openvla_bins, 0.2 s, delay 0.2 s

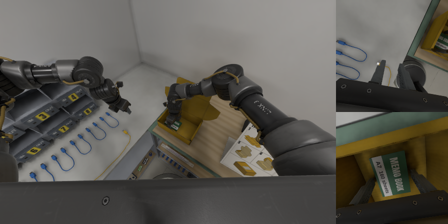R 39 77 787, 0 58 81, 57 -67 48, 88. L -236 -7 632, 9 40 91, 91 33 -23, 32. Base. Head -1 54. Camera 716, 0 -58 -81

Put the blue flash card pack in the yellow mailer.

128 116 108 128 128 128 205 128 128 128 128 128 128 73 128 128 128 128 128
